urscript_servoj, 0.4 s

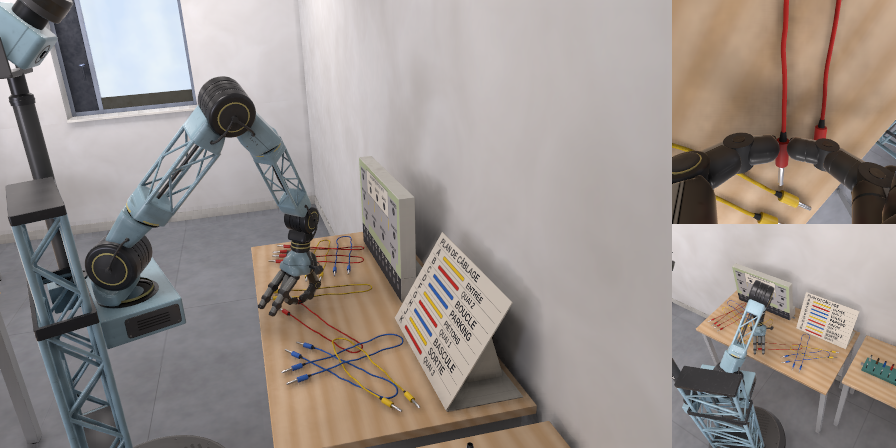R joints 32 38 34 124 -37 38 -159, 542 -40 27, -16 -2 -99, -98 -16 16, 6, tips 0 -17 158, 30 117 163, 0 13 160, -30 118 163. Torso joints 471. Base. Camera -82 -1439 888, 45 81 -37, 86 -51 -7
servoj([0.5616, 0.6612, 0.5953, 2.1702, -0.6424, 0.6701, -2.7806])
rq_move(244)
set_thumb([0.000, -0.017, 0.158])
set_index([0.030, 0.117, 0.163])
set_middle([0.000, 0.013, 0.160])
set_ring([-0.030, 0.118, 0.163])
set_torso([0.471])
set_base([0.000, 0.000, 0.0000])

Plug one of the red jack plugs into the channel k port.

servoj([0.5899, 0.6201, 0.6338, 2.1718, -0.6076, 0.7081, -2.8133])
rq_move(255)
set_thumb([0.000, -0.012, 0.155])
set_index([0.030, 0.112, 0.167])
set_middle([0.000, 0.005, 0.156])
set_ring([-0.030, 0.117, 0.163])
set_base([0.000, 0.000, 0.0001])
